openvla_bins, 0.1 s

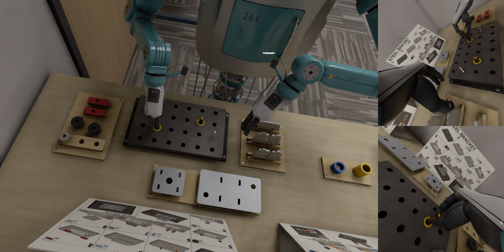R -108 -19 821, -9 48 87, -14 86 -49, 7, tips 15 37 124, 21 60 126, 4 58 125. L 205 -8 786, -9 48 87, 73 -56 39, 57, tips 15 -11 125, 24 -83 125, 6 -83 125. Base. Camera 800, 10 -48 -87

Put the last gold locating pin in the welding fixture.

128 127 130 123 126 129 0 128 128 128 128 128 128 128 128 128 128 128 128 128 128 128 151 128 128 128 128 128 128 128 128 128 128 128 128
